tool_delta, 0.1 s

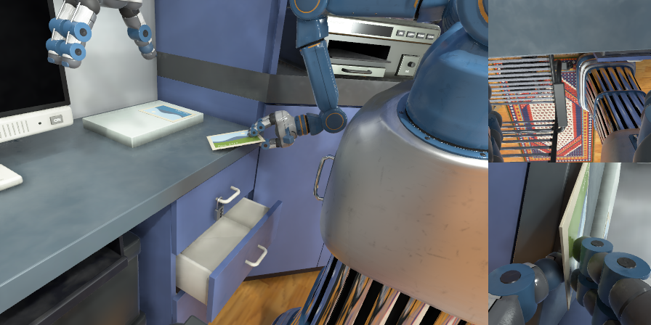R 70 306 794, -93 35 9, -35 -94 3, 0, tips 0 -10 115, 15 11 120, -15 11 120. L -193 64 460, 0 100 0, 50 0 86, 115, tips 0 72 116, 15 -71 117, -15 -71 117. Camera 1125, 5 45 89, 99 -10 0

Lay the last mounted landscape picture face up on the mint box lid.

R500531492500500500500t500506496i500494497m500494497 L500500500500500500500
